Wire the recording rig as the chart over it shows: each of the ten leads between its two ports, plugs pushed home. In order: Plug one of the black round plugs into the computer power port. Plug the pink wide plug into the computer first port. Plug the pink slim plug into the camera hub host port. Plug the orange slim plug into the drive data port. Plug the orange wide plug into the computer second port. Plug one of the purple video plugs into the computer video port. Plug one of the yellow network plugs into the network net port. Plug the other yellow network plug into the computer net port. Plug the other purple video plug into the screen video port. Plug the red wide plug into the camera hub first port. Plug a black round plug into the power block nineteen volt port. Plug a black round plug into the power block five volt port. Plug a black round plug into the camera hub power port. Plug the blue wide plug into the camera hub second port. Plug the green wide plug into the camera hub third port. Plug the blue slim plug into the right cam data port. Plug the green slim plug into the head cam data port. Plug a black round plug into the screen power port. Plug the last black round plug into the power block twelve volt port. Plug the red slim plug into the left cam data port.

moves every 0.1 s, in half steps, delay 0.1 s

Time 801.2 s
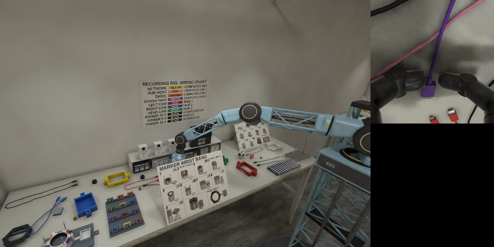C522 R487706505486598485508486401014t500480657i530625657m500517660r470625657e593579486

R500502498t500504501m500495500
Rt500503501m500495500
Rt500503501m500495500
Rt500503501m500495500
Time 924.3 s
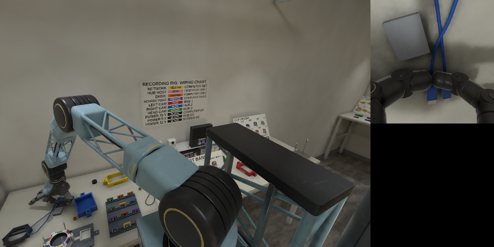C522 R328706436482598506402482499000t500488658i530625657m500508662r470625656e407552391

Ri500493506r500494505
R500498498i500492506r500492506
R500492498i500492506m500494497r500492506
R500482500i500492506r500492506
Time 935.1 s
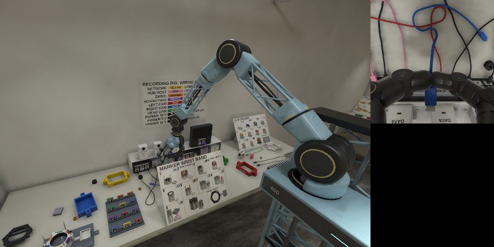C522 R483664498488599509412494454000t500488658i530595676m500507661r470594676e548503452

R467588558481498504500e491614570
R468588553481496504500
R470584543483496503500
R476576534487498503500
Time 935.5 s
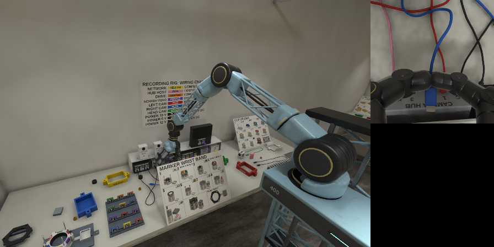C522 R476682510487599495413487453000t500488658i530595676m500507661r470594676e546527467

R482570527493498503500
R488556518
R494542511500500502500
R497522505
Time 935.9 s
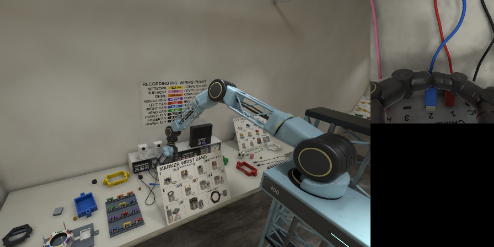C522 R472698517487598488414483453000t500488658i530595676m500507661r470594676e545547474

Rt500506497i500499501m500490494r500500501
Rt500504498m500493496
hold
Ri500500499
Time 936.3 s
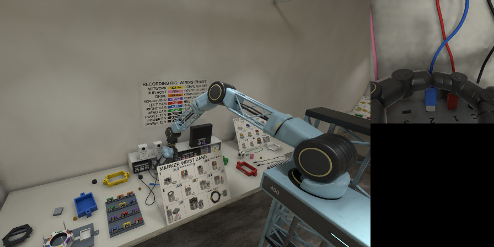C522 R472700517486598488414482453000t500488658i530594677m500507661r470595677e545550475

Ri500501499r500500499
R501498496506500499500t500503498i500503498m500494496r500503498
R505498487517502497500i500507497m500495497r500507497
R505496485519502498500i500509496r500509496
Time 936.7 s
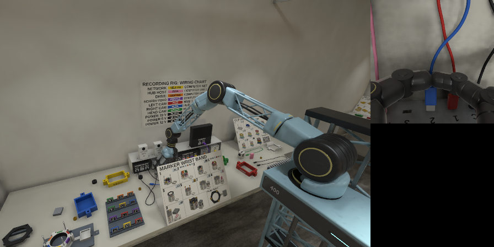C522 R472700517487599491413484453000t500488658i530596675m500507661r470596676e545549474

R503496488512502501500i500510495r500509495
Ri500508496r500507496
Ri500506497r500506496
Ri500504498
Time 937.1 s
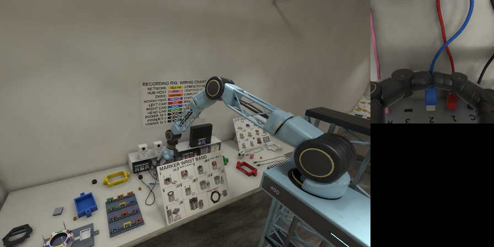C522 R473700515486599499413488453000t500488658i530607670m500507661r470606670e541543470

Rr500503498
Ri500501499
Ri500501499
Rm500496497
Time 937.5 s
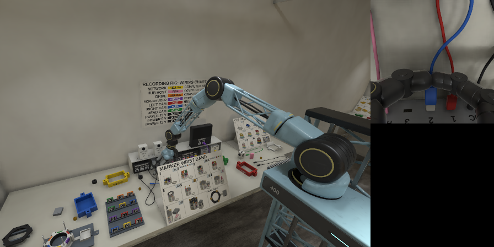C522 R473700515487599499413488453000t500488658i530610669m500507661r470610668e541543470

R497500505
R493500515m500495497
R490500518
R490500518
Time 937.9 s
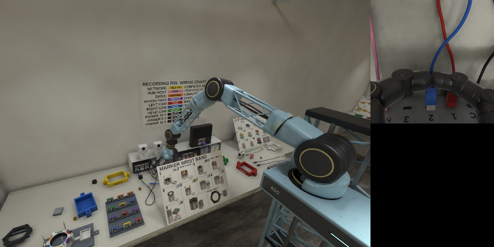C522 R472700517487599499413488452000t500488658i530611668m500507661r470610668e541544470

R493498513
R496498509500500500500
hold
hold
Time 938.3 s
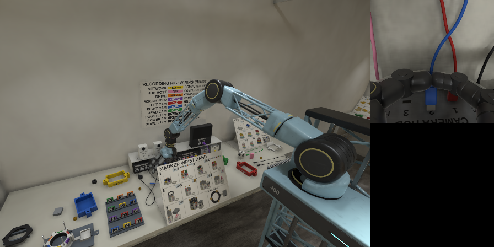C522 R470700520487599499413488452000t500488658i530611668m500507661r470610668e541546471

R500496500
R500492500
R500488500
R500484500
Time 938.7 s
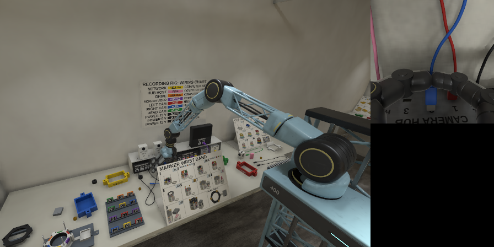C522 R470699520487599499413488452000t500488658i530611668m500507661r470610668e541546471

R500482498
R500482498
R500488498
R500494502
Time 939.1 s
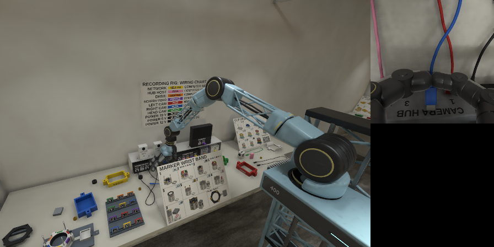C522 R470696520487599499413488452000t500488658i530611668m500507661r470610668e541543470

hold
hold
hold
R500504498
R500512498
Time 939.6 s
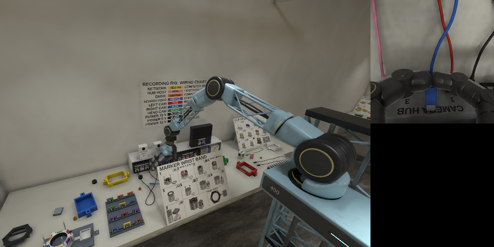C522 R470695520487599499413488452000t500488658i530611668m500507661r470610668e541543470

R500514498
R502512500
R500508502
R499504504
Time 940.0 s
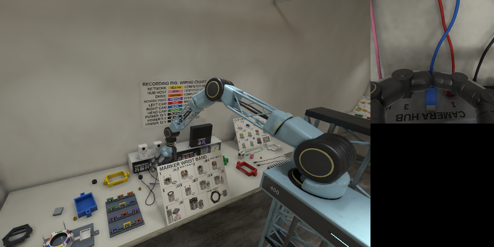C522 R470698520487599499413488452000t500488658i530611668m500507661r470610668e541545471

R497500505
R497498505
hold
R499498504
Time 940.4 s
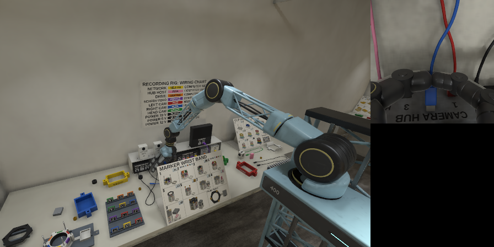C522 R470698521487599499413488452000t500488658i530611668m500507661r470610668e541546471

hold
hold
hold
R498500500
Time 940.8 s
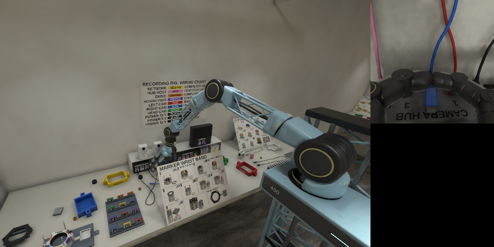C522 R470698521487599499413488452000t500488658i530611668m500507661r470610668e541546471

hold
R500500502
hold
R500498502
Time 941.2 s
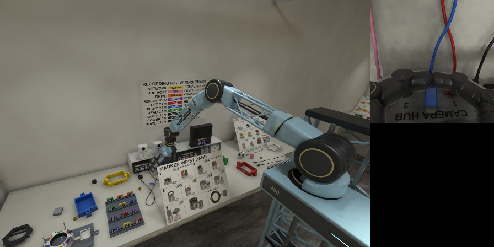C522 R469698521487599499413488452000t500488658i530611668m500507661r470610668e541546471

Ri500499501
Ri500497502m500494496r500498501
Ri500496503r500495503
Rt500504498i500496503m500493496r500493504
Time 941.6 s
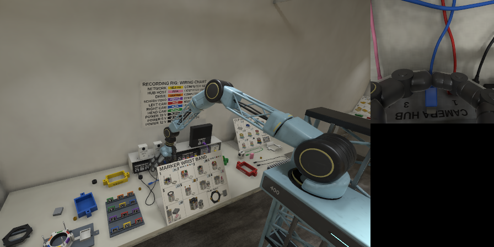C522 R469698521487599499413488453000t500488658i530610668m500507661r470610668e541546471

Ri500495503m500492496r500493504
Ri500497502r500492504
Ri500497501r500493504
R500496500i500497501r500494503
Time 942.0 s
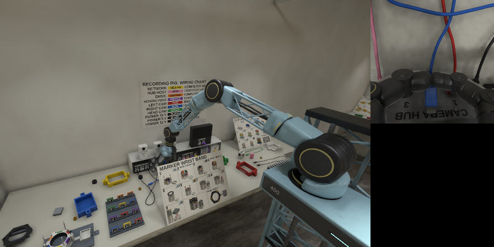C522 R469698521487599499413488453000t500488658i530605672m500507661r470601673e541546471

R500492500i500497502
R500486500i500495503
R500484500
R500482500i500499500
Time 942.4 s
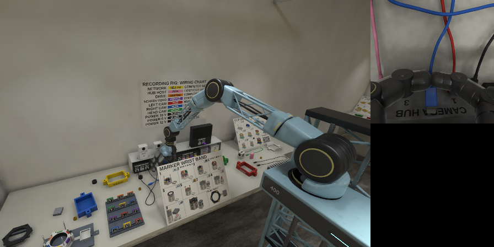C522 R469697521487599499413488452000t500488658i530601674m500507661r470596676e541545471

R500484500i500500499r500499501
R500488500i500499500m500493496
R500496500t500503498i500499500m500495497r500502499
Ri500504498r500507496
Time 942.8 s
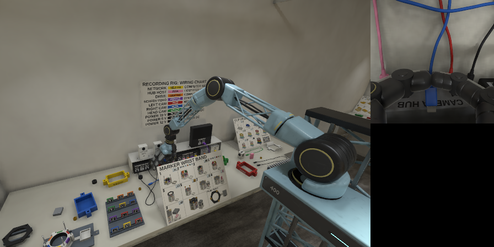C522 R469694521487599499413488452000t500488658i530598675m500507661r470595676e541543471

Ri500508496r500510494
R500500500i500509495r500510495
Ri500507496r500508496
hold
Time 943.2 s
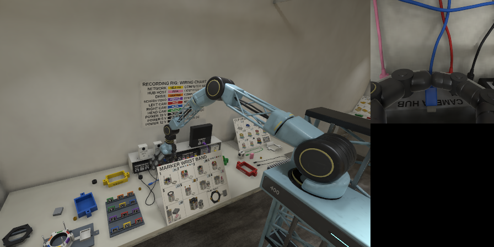C522 R469694521487599499413488452000t500488658i530605671m500507661r470605671e541543471

R511500488502500502500i500503498r500502498
R527500471505500505500
R541508460509498508500r500501499
R550520457509498508500
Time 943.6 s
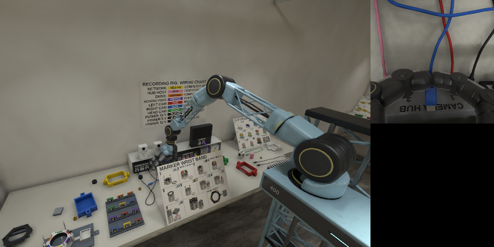C522 R472694519485599500413487452000t500488658i530609669m500507661r470609669e543539470

R549532463505498507500r500501500
R542536468503498505500
R530534476503500503500
R516532481502500502500i500501500
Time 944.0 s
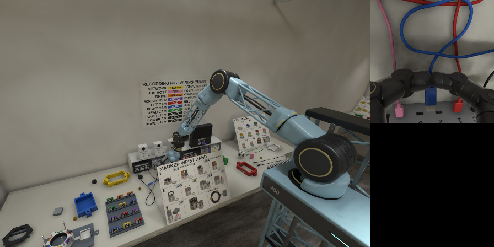C522 R481700511480598505415485450000t500488658i530610668m500507661r470610668e546535471

R506522489t500501499i500503498m500498498r500502498
Rt500496499i500508494m500505498r500508494
Rt500492500i500512490m500511499r500513490
Rt500491500i500512491m500512500
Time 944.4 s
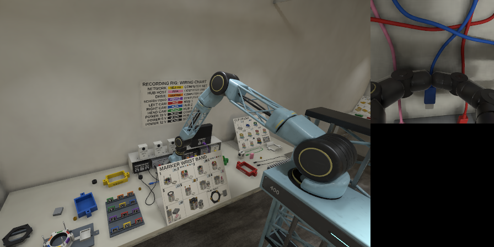C522 R484705509479598505415484450000t500487658i530613666m500508660r470613666e546537472

Rr500507494
Rm500504500
hold
hold
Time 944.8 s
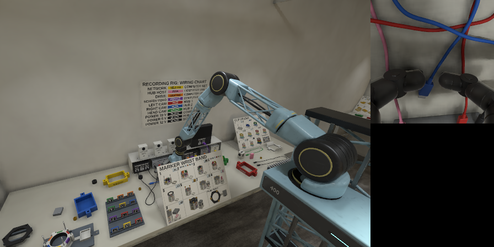C522 R484705509479598505415484450017t500479658i530625657m500519660r470624657e546537472

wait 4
R500490500
R502476502t500501500m500499500
R499462504
R499456506t500502500
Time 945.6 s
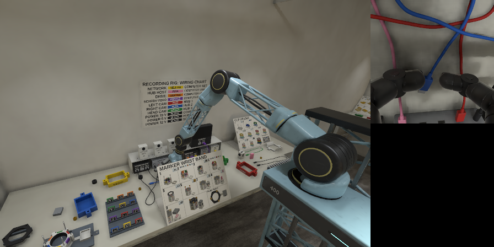C522 R484702509479598505415484450017t500478658i530625657m500519660r470625657e547535472

R496448509i500499501m500498499r500500501
R496444509t500501500i500499500m500499500
R496458507i500499500
Ri500501499
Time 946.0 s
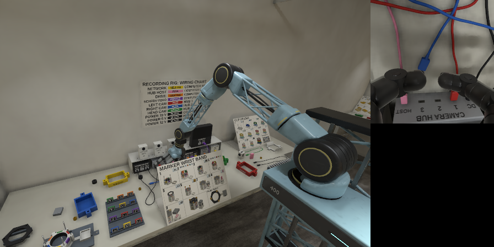C522 R483690511479598505415484450014t500480658i530623658m500518660r470625657e549527470

R498498502
hold
hold
hold
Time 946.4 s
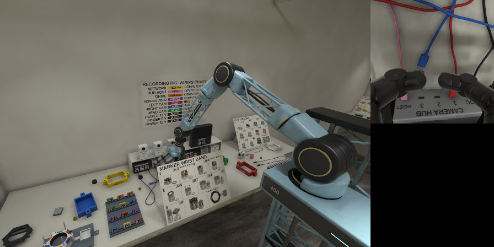C522 R482689511479598505415484450014t500480658i530625656m500518660r470624657e550526469

R501520496502514498500
R502542492502524498500
R500550490502524498500
R505546497500518498500
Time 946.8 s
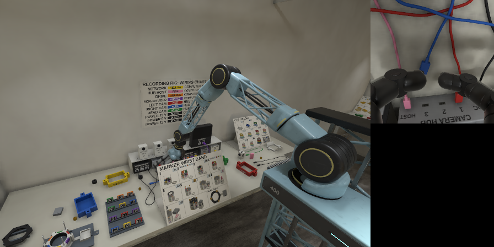C522 R483695510480598508410485460014t500480658i530625656m500518660r470624657e545528467

R505540497500510498500
R500532498
R500524498
R500518502
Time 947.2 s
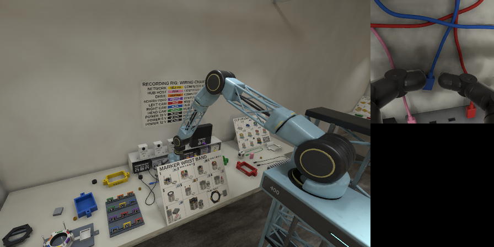C522 R483703510482598510407486466014t500480658i530625657m500518660r470624657e540534466

R500514500
R500512498
R502508498
hold
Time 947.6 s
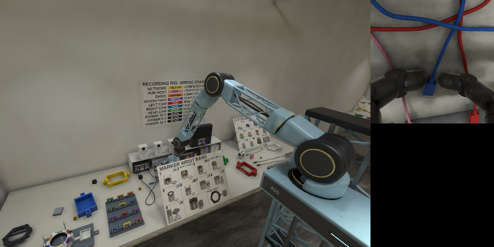C522 R483706510482598510407486466014t500480657i530625657m500518660r470624657e539537467

hold
Rt500501501m500498500
Rt500504501m500495500
Rm500495500
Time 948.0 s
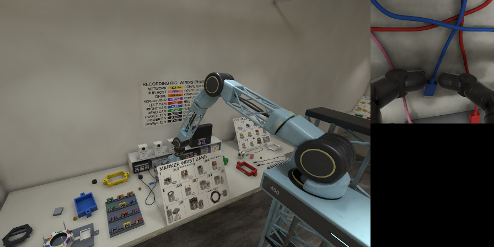C522 R483706510482598510407487466012t500481657i530625657m500517660r470624657e539537466

R498504498t500504501m500495500
Rt500504500m500495500
Rm500495500
Rt500504500m500495500
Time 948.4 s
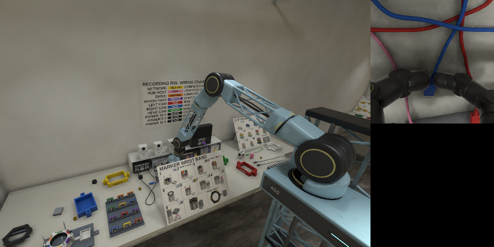C522 R483706510482598510407487466002t500485658i530625657m500510660r470624657e539537466

Rt500504500m500495500
Rt500500499m500498499
R498502498t500502499i500496504m500495497r500497503
Rt500503498i500493506m500493496r500493506
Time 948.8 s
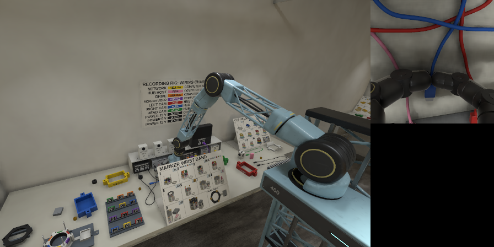C522 R483706510482598510407487466000t500486658i530625657m500508661r470624657e539537467

Ri500493506r500493506
R498500498i500492506r500492506
R498492500i500492506r500492506
R500482500i500492506r500492506
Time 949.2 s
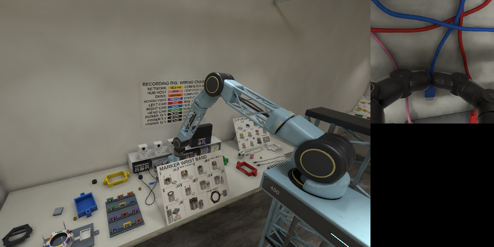C522 R483705510482598510407486466000t500486658i530616664m500508661r470616664e539537467

R502472500i500492505r500492505
R500464500i500493504r500495503
R498462500
R500466500i500494503r500496502
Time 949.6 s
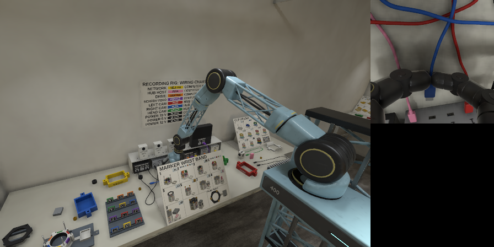C522 R483699510482598510407486466000t500486658i530606671m500508661r470607670e540532466

R502480500
Ri500495502r500496502
Rr500496502
hold
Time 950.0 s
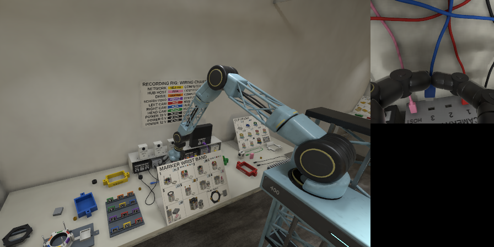C522 R483696510482598510407486466000t500486658i530600673m500508661r470603672e541529465

R496500501500498500500t500504498i500501500m500493496
R478504510497488495500t500506497m500490494
R459510518491480492500t500507496i500498502m500489493r500497502
R454514523491480492500i500496502m500489493r500496502
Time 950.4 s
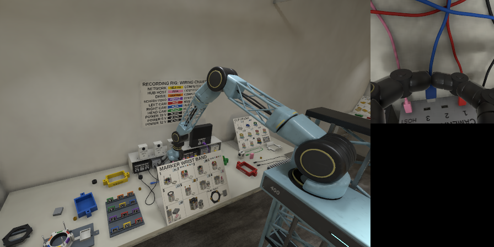C522 R481696511483598508408487463000t500486658i530601673m500507661r470601673e541531466

R460514524493484494500i500495502r500495502
R467512520497488497500
R477512520498494498500i500498501
R488508510t500506497m500491494r500499501
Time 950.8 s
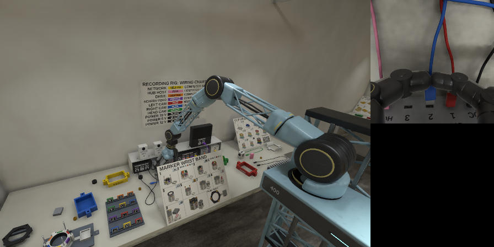C522 R472700516487599501413489451000t500487658i530595676m500507660r470595676e540541469

R495502503t500504498i500499501m500494496
Rt500503499i500501500m500495497r500501500
Ri500503499r500503499
Ri500503498r500503498
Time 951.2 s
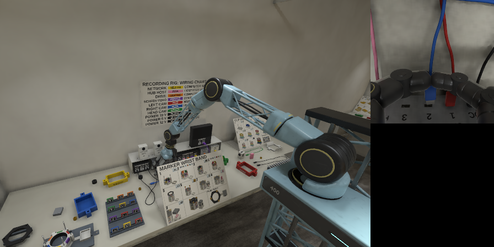C522 R471700517488599501413490451000t500487658i530596676m500507660r470596676e539544469

R500502502495500503500i500503498r500503498
R499504506491500504500
R500508510487502503500t500504498m500494497
R498506510487502503500t500503498m500495497
